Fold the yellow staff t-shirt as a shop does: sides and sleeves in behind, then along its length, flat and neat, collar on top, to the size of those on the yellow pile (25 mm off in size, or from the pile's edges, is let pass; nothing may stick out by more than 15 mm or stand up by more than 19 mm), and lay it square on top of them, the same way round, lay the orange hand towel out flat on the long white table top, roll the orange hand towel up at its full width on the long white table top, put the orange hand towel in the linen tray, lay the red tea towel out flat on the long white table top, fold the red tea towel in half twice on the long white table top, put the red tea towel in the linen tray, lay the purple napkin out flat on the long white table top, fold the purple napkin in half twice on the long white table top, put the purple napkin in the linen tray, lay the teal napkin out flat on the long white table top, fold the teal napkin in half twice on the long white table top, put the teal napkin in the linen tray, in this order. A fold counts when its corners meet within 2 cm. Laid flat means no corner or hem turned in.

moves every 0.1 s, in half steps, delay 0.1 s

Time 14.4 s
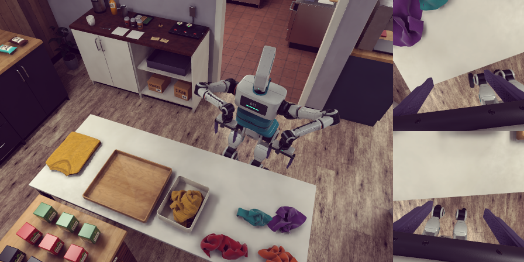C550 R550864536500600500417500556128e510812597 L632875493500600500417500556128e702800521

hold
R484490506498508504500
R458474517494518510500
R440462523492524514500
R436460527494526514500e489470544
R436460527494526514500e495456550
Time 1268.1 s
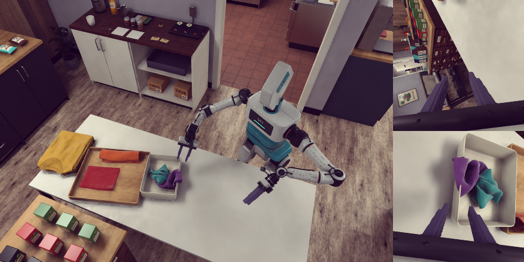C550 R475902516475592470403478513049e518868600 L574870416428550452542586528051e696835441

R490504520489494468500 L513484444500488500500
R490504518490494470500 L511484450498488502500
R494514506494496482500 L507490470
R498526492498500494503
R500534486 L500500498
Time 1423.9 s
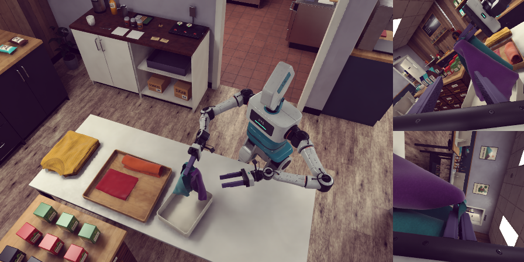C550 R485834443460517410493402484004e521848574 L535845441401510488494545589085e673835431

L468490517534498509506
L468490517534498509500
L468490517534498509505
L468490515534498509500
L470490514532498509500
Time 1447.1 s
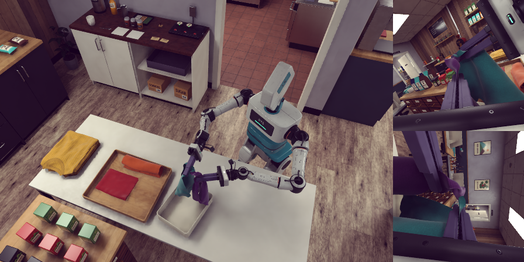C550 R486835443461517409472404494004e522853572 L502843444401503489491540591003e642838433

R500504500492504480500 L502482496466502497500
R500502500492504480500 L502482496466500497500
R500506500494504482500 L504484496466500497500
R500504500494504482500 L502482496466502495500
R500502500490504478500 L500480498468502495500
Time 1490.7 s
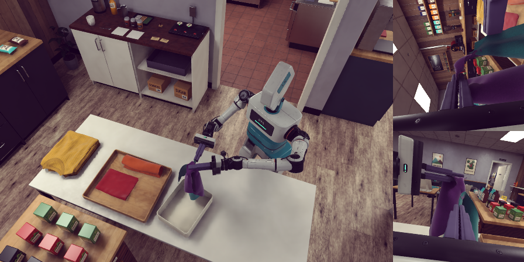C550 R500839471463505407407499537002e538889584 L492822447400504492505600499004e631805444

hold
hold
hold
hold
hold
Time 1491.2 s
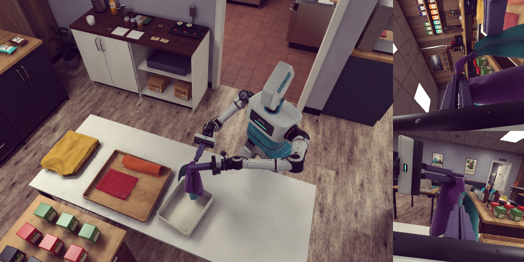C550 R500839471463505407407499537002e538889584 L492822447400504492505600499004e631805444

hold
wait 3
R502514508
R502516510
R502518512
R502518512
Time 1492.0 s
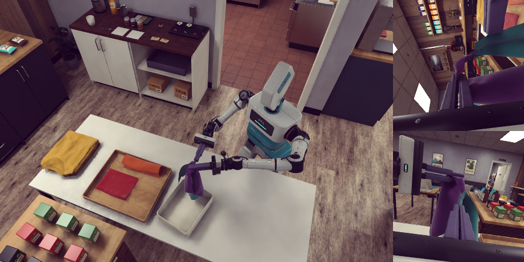C550 R501840471463504407407499537002e539890585 L492823447400505492505600499004e631805444

R502516510
hold
hold
hold
hold
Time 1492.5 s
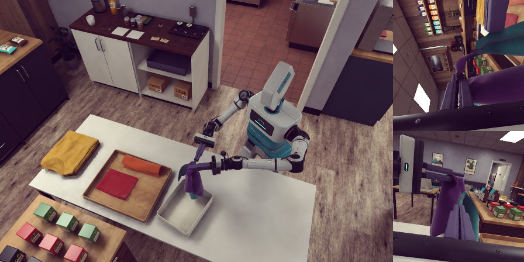C550 R501840472463504407407499537002e539890586 L492823447400505492505600499004e631805444

hold
hold
hold
R502514510
R502516512
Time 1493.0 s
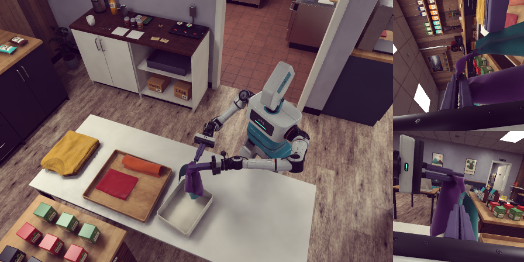C550 R501840472463504407407499537002e539890586 L492823447400505492505600499004e631805444

R502516512
R502516512
R502516512
hold
hold
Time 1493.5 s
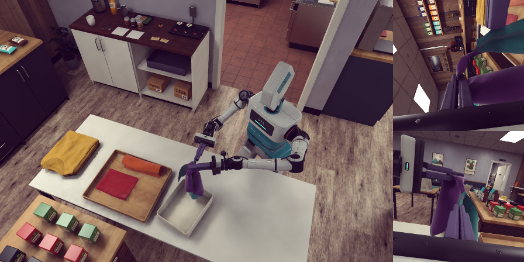C550 R501841473463505407407499537002e539891587 L492822447400505492505600499003e631805444

hold
hold
hold
hold
hold
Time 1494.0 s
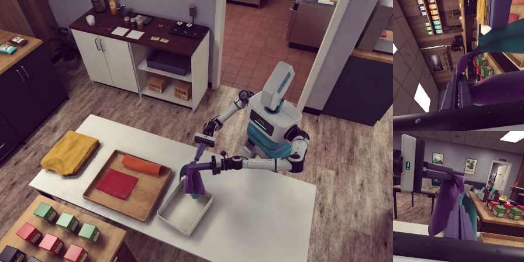C550 R501841473463505407407499537002e539891587 L492822447400505492505600500003e631805444

R502514508
R502516512
R502518512
R502518512
hold
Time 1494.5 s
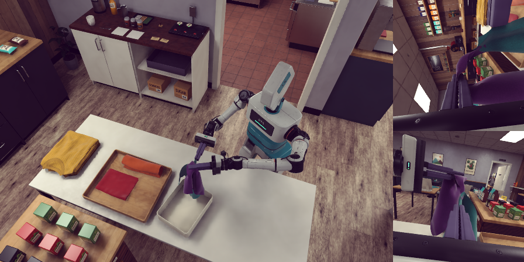C550 R502841474463504407407499537002e540892588 L492823448400505492505600499003e631805444

R500516510
hold
hold
hold
hold
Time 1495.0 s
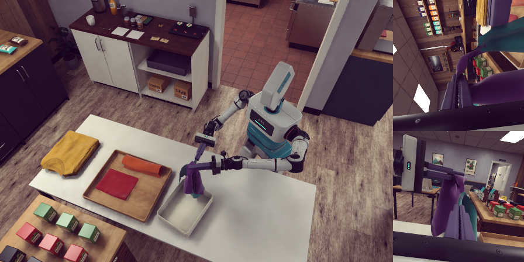C550 R502841474463504407407499537002e540892588 L492823448400505492505600499003e631805444

hold
hold
hold
hold
hold
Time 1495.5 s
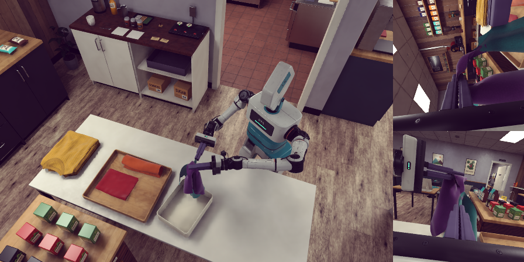C550 R502841474463504407407499537002e540892588 L492823448400505492505600499003e631805444

hold
hold
hold
hold
hold
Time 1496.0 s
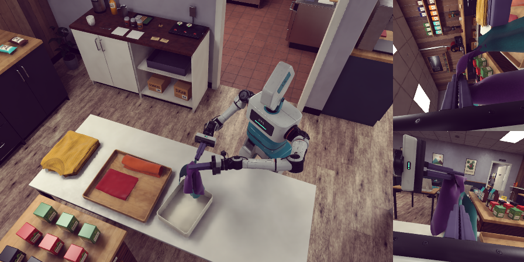C550 R502841474463504407407499537002e540892588 L492823448400505492505600499003e631805444

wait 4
R500516510
R502518512
R502518514
R502518514
hold
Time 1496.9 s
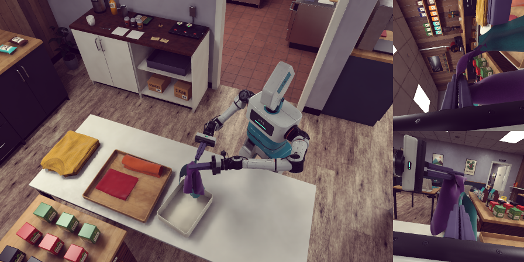C550 R502841475463504407407499537002e540892589 L492823448400505493505600499003e631805444

hold
hold
hold
hold
hold
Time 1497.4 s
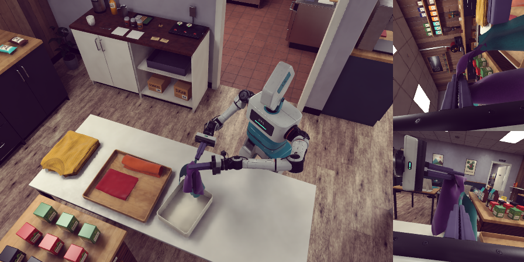C550 R502841475463504407407499537002e540892589 L492823448400505493505600499003e631805444

hold
R500518512
R502520514
R502520514
R502520512
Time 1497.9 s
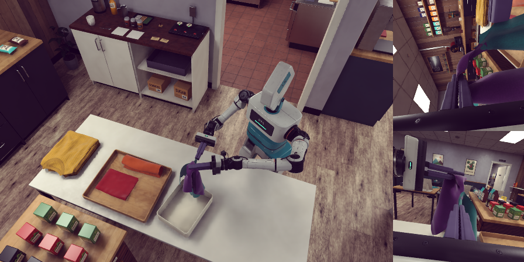C550 R502842476463504407407499537002e540893590 L492823448400505493505600499003e631805444

hold
R500518510
R500516510
hold
hold
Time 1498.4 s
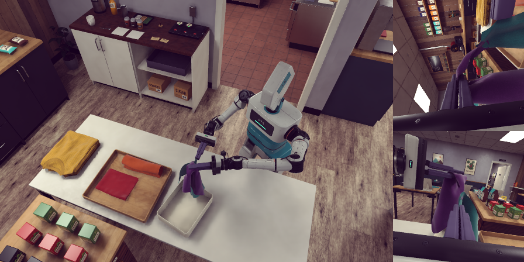C550 R502842476463504407407499537002e540893590 L492823448400505492505600499004e631805444

hold
hold
hold
R500516510
R502516512
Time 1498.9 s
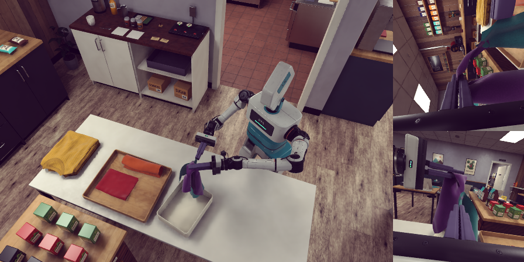C550 R502842476463504407407499537002e540893590 L492823448400505492505600499004e631805444

R502518514
R502518514
hold
hold
R500516510
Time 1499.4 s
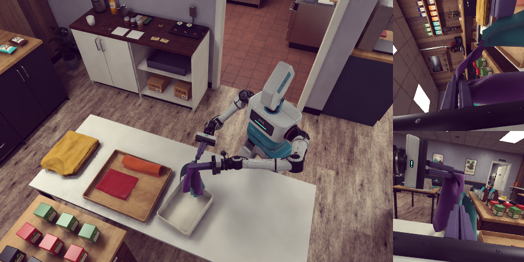C550 R503843477463504407407499537002e540893591 L492823448400505492505600499003e631805444

hold
hold
hold
hold
hold
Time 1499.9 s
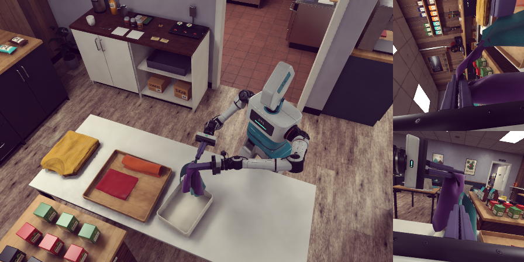C550 R503843477463504407407499537002e540893591 L492823448400505493505600499003e631805444

R500518512
hold
R502520514
R502520514
hold
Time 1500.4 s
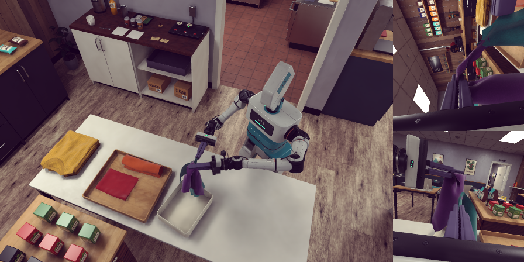C550 R503843478463504407407499537002e541894592 L492823448400505493505600499003e631805444

hold
hold
hold
hold
hold
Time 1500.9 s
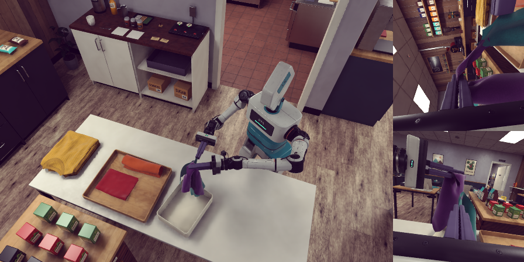C550 R503843478463504407407499537002e541894592 L492823449400505493505600499003e631805444

hold
hold
hold
hold
hold
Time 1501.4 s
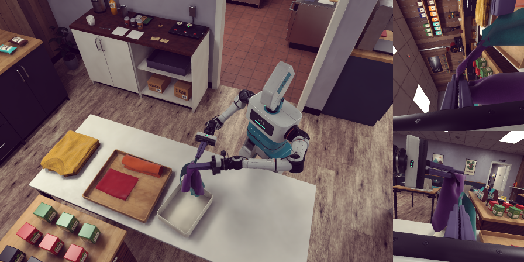C550 R503843478463504407407499537002e541894592 L492823449400505493505600499003e631805444

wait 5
R502520512
R502520514
R502520516
R504522514
hold
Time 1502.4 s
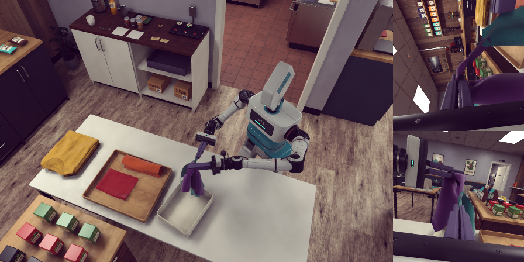C550 R503843479463503407407499537002e541894593 L492823449400506493506600499003e631805444

hold
hold
hold
hold
hold
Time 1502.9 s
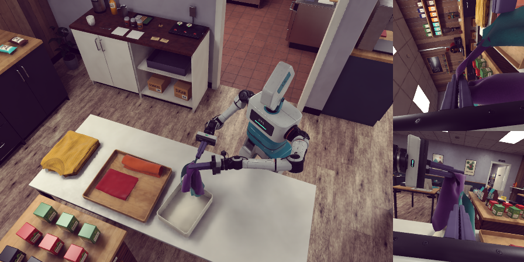C550 R503844479463503407407499537002e541894593 L492824449400506493506600499003e631805444

hold
hold
R502520514
R502520516
R502522516
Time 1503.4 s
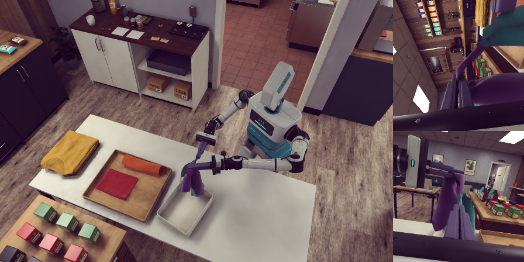C550 R503844479463503407407499537002e541895593 L492824449400506493506600499003e631805444

R504522516
R504522514
hold
hold
hold
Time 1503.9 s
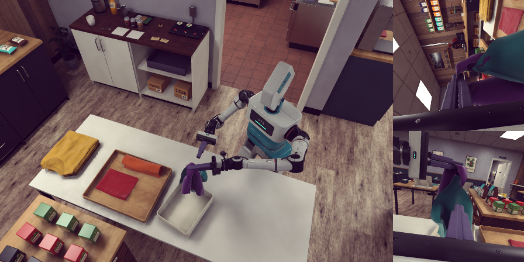C550 R504846481463507407407499537000e542895595 L492820445401503489503600500003e631805444

hold
hold
hold
hold
hold
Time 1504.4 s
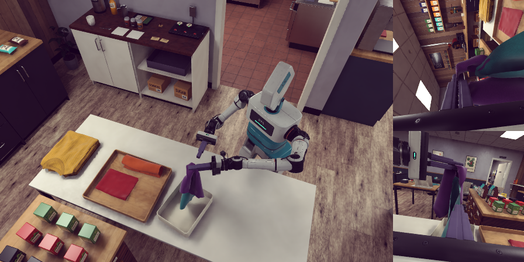C550 R504846481463507407407499537000e541895595 L492820445401503489503600500003e631805444

hold
hold
hold
hold
hold
